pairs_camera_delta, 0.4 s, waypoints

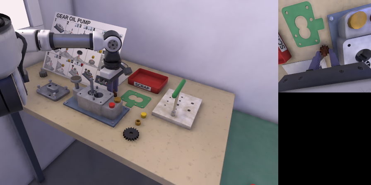R -114 -7 820, -7 81 58, -46 49 -74, 28. Base. Camera 517, 7 -81 -58

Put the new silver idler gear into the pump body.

position x=+0 y=-27 z=-18 rotation rx=-0.2 ry=-0.4 rz=+0.6
